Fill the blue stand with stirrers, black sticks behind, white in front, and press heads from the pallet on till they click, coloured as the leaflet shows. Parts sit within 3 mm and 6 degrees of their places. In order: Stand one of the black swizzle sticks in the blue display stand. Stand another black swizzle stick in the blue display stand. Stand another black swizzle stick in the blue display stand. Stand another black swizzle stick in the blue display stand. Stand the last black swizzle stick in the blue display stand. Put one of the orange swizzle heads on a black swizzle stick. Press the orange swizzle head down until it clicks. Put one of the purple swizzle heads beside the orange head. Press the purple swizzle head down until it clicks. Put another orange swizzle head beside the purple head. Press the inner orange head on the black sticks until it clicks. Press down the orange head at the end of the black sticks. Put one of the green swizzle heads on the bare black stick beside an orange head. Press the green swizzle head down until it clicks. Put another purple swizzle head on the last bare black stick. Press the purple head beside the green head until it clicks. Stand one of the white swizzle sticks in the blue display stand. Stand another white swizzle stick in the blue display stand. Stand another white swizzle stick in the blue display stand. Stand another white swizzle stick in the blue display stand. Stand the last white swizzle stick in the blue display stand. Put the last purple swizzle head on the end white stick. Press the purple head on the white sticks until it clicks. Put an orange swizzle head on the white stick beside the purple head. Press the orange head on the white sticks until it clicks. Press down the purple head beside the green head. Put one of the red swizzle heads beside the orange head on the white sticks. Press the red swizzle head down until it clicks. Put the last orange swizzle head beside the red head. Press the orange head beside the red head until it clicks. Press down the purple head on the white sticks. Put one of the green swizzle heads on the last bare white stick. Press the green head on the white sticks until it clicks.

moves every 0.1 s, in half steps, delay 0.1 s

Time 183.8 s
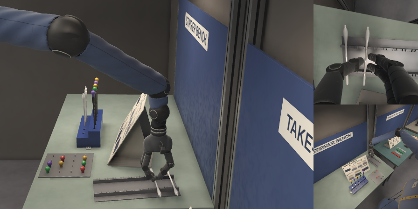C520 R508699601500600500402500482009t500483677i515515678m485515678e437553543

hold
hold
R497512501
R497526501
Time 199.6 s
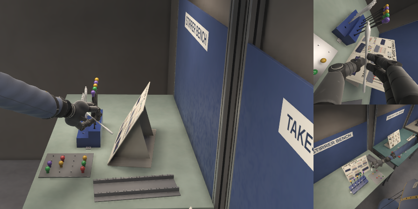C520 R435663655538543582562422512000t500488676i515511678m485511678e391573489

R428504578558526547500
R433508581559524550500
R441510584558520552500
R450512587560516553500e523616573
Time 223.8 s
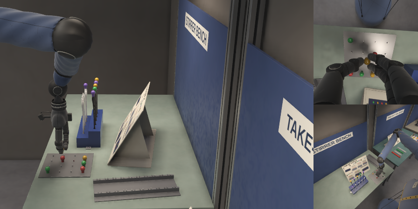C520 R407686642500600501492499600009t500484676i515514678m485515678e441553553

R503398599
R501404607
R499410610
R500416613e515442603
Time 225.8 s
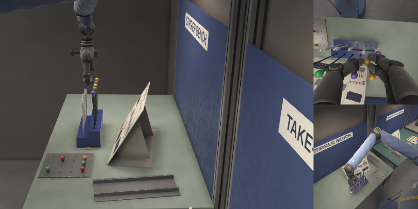C520 R420648740500600500492500600009t500484676i515514678m485515678e440523642

hold
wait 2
R496498500
R496498500
hold
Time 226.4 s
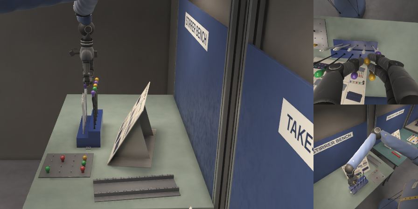C520 R420648740500600500492500600009t500484676i515514678m485515678e440523642

hold
R487506490
R479512481
R482514483
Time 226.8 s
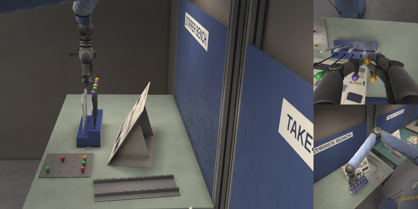C520 R418650738500600500492500600009t500484676i515514678m485515678e441524641

R491510492
R496510500
R499510502
R501508503
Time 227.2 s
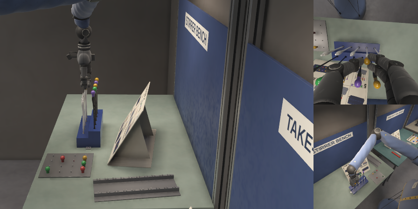C520 R418652737500600500492500600008t500484676i515514678m485515678e441526641

R499506502
R497506501
hold
R498496503
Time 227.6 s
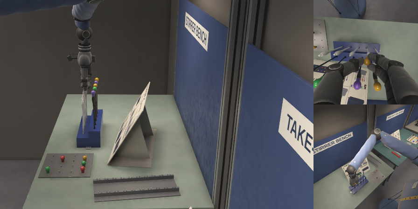C520 R418654737500600500492500600008t500484676i515514678m485515678e441527641

R498492503
R495492509
R496494511
R497498510
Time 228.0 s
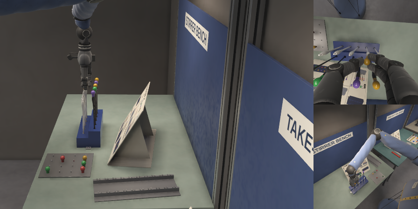C520 R418653738500600500492500600008t500484676i515514678m485515678e441526642

R497498505
hold
hold
hold
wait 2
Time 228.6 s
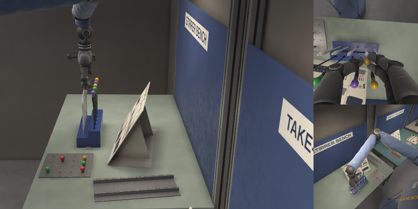C520 R418653739500600500492500600008t500484676i515514678m485515678e441526642

R496496500
hold
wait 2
R497490501
R499482502e497488501
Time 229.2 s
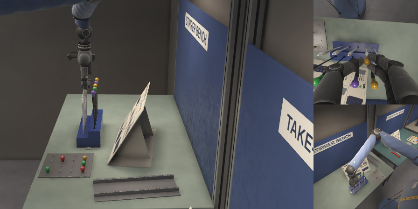C520 R418652739500600500492500600008t500484676i515514678m485515678e441526642

R505478507
R510478510
R508484507
R502492504
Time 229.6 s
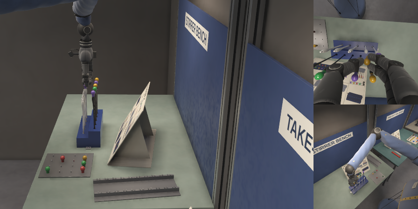C520 R420648740500600500492500600008t500484676i515514678m485515678e440523642

hold
hold
R480508495496500486500
R467516490492500474500e471468562
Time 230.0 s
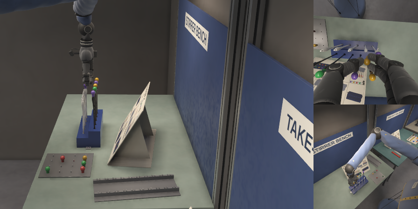C520 R419649739503600499492501600008t500484676i515514678m485515678e440522644

R466516495494500478500e470464561
R482510499e482474531
R497510498e495494509
R504510498
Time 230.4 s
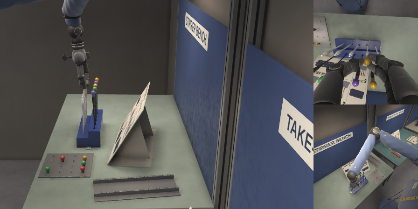C520 R415652738513599497492504600008t500484676i515514678m485515678e435516652

R503508499
R499506502
R496502502
hold
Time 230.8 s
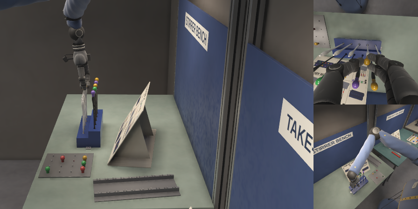C520 R416654738513599497492504600008t500484676i515514678m485515678e436517652

R497498501
R498494499
R499494495
R497496489
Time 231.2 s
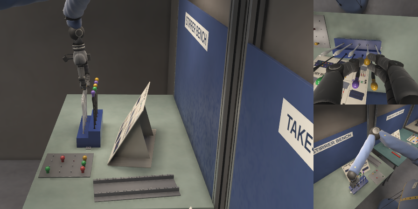C520 R416653738513599497492504600008t500484676i515514678m485515678e436517651

hold
R497496498
hold
hold
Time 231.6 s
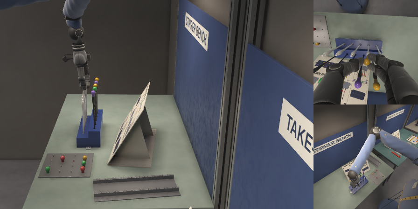C520 R416653737513599497492504600008t500484676i515514678m485515678e436517650

R497498505
R497498510
R496498511
R496498511
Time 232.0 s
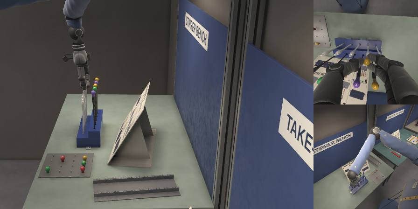C520 R416653738513599497492504600008t500484676i515514678m485515678e436517651

hold
hold
hold
R495500501
R490500501
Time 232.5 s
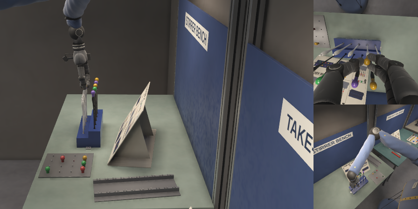C520 R416653739513599497492504600008t500484676i515514678m485515678e435517652

R490502501
R491502500
R491500500
R491500500
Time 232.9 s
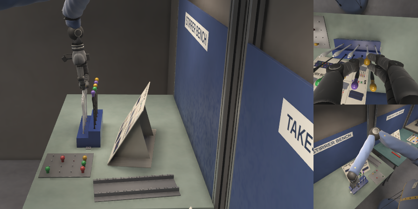C520 R415653739513599497492504600008t500484676i515514678m485515678e435517652

R493500500
hold
R498500499
R504500498
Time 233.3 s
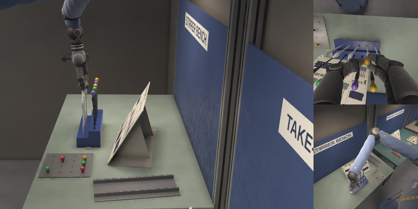C520 R415653739513599497492504600008t500484676i515514678m485515678e435518652

R504500498
hold
hold
hold
R501498498
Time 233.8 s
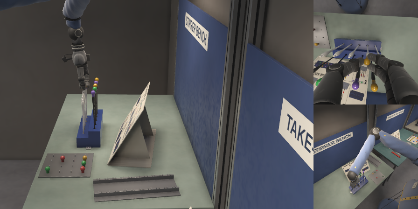C520 R415653738513599497492504600008t500484676i515514678m485515678e436518652

R505498496t500501500i500499500m500498499
Rm500499500
R500498500t500499500i500501500m500501500
Rt500498500i500503500m500502500
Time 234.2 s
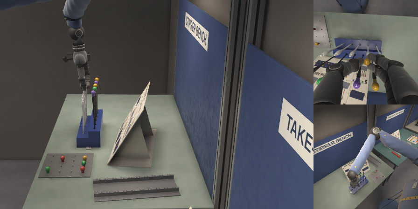C520 R416653737513599497492504600009t500484676i515514678m485515678e436518651

Rt500497500m500503500
hold
Rt500499500i500502500
R497498501i500502500
R497498501499500502500
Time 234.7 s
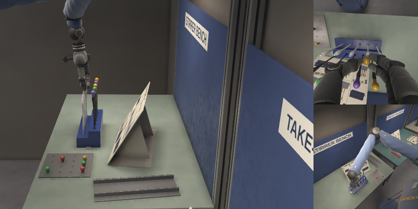C520 R417653737513599497492504600014t500481677i515517678m485518678e436518651

R500490500504500514500t500499500
R503484499507500525500e524512442
R505486499505500519500
R500492500
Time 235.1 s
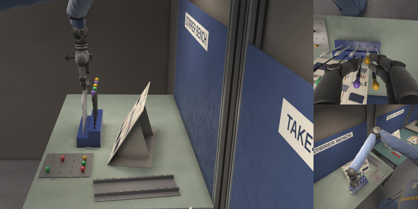C520 R417652737502600499492501600016t500480677i515518678m485518678e439519644

R494496503501500503500
hold
R496498502
R500498500
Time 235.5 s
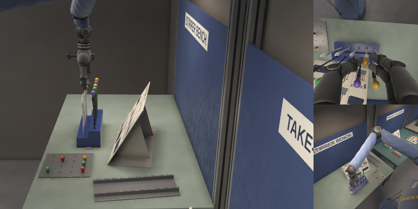C520 R417651737500600500492500600016t500480677i515518678m485518678e439519643

R505500496
R509504492
R507502495
hold
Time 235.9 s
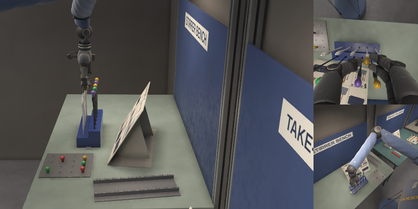C520 R419652736500600500492500600016t500480677i515518678m485518678e440520641

hold
Rt500504500i500496500m500496500
Rt500505500i500495500m500495500
Rt500505500i500495500m500495500
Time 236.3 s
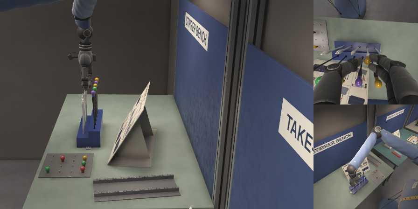C520 R419652736500600500492500600012t500482677i515517678m485517678e440520642

Rt500505500i500495500m500495500
Rt500501500i500499500m500499500
Rt500503499i500498499m500498499
Rt500503498
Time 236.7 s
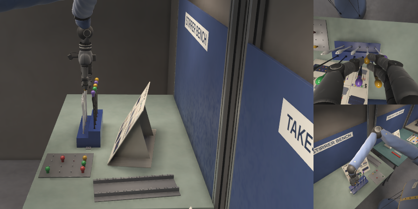C520 R419652736500600500492500600007t500484677i515514679m485514679e440519641

R491500504t500505498i500496499m500496499
R484498507
R482498508
R483498509
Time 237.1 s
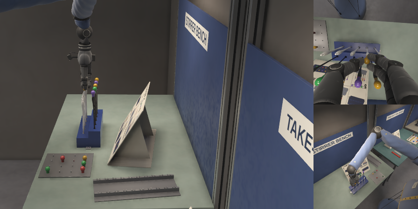C520 R417652737500600500492500600006t500485677i515513678m485513679e439520643

R484498507
R484498507
hold
hold
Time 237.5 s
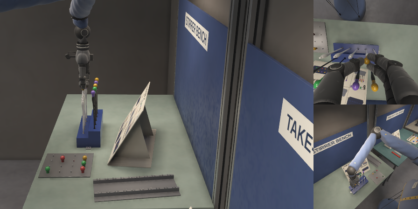C520 R415652738500600500492500600005t500485677i515512678m485513679e439520644

R501500498
R505500496
R507500495
R507500495t500503499i500500499m500497499
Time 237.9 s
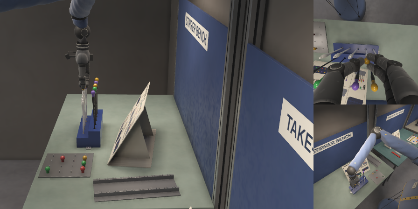C520 R416652738500600500492500600005t500485677i515511678m485513679e439520643

R505500496t500501500i500501500m500499500
Rt500499500m500501500
Rt500498500i500502501m500502500
Rt500496500i500504501m500503500
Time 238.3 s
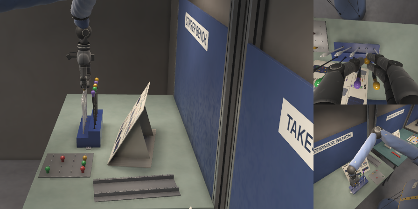C520 R417652737500600500492500600006t500484677i515512678m485514679e440520642

Rt500495500i500505501m500504500
Rt500496500i500507500m500505499
Rt500498500i500505500m500503500
Ri500503500m500501500
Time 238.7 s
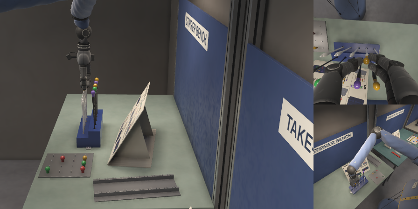C520 R417652737500600500492500600016t500479677i515518678m485519678e440520642

hold
hold
R498496503
R498494503
hold
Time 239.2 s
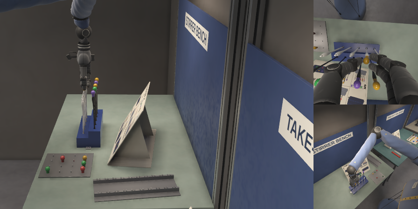C520 R417652737500600500492500600018t500479677i515519678m485519679e440520643

hold
hold
R498500496t500501500i500499500
R498502492t500505500i500495500m500495500
Rt500506500m500494500
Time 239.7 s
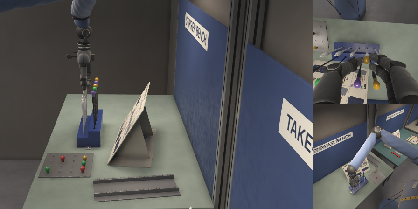C520 R417652736500600500492500600015t500481677i515518678m485518679e440520642

Rt500506500i500494500m500494500
Rt500506500i500494500m500494500
Rt500502499i500498499m500498499
Rt500504498i500498498m500497498
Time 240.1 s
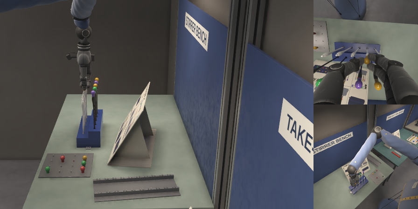C520 R417652736500600500492500600007t500484677i515514679m485514679e440520642

hold
R494498503i500498499
R490498506
R487498506
R488498505
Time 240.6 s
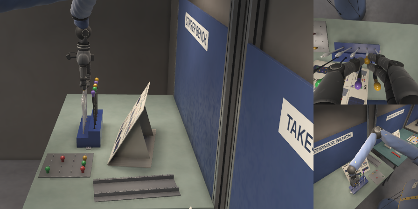C520 R416652737500600500492500600007t500485677i515514678m485514678e440520643

R488498505
R490498506
R491498504
R495498501
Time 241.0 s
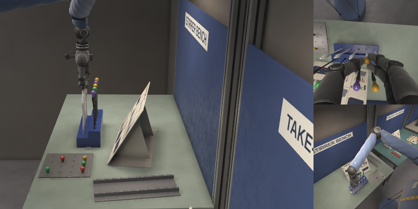C520 R415652738500600500492500600006t500485677i515513678m485514678e439520643

R500500500
R507500500e500500500
R509500496
R508498498t500502499m500498499
